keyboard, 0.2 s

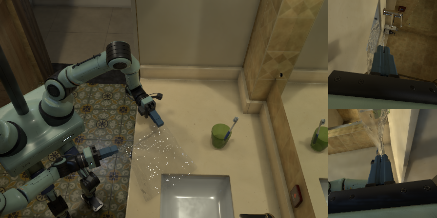R -197 1114 709, 92 0 40, 0 100 0, 2. L -9 1094 833, 55 14 -82, 8 -99 -12, 2. Camera 1961, 1 77 64, 100 -1 0

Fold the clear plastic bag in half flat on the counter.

R> d2 f11 w7 x2 L> f8 w7 i2 j1 x2
